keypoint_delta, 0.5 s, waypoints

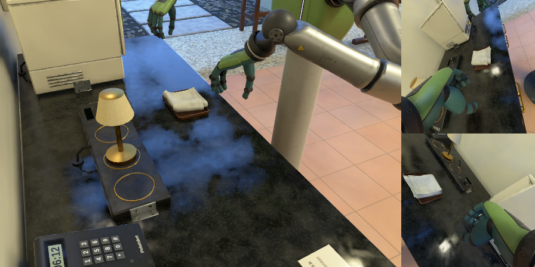R -124 430 1226, 0 100 1, -64 1 -77, 31, tips 15 24 124, 21 69 125, 4 70 125, -12 69 121, -28 72 109. L 94 428 787, 0 100 1, 81 1 -58, 53, tips 15 -13 124, 21 -81 125, 4 -81 126, -13 -81 122, -28 -83 109. Camera 600, 1 59 81, 100 -1 0

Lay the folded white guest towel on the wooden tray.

done
